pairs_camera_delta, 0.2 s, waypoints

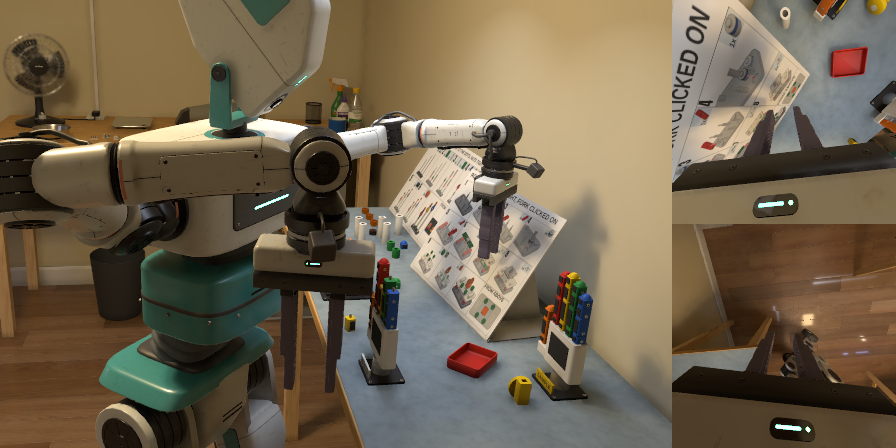R -30 177 826, -5 94 32, -100 -7 4, 36. L 328 56 1537, -5 95 32, -57 24 -79, 36. Base. Camera 1553, 5 -95 -32

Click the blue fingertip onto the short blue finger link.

R: position x=+0 y=+0 z=+0 rotation rx=+0.0 ry=+0.1 rz=-0.1 | L: position x=+0 y=+0 z=+0 | base forward=+0 left=+0 turn_left=+1.5
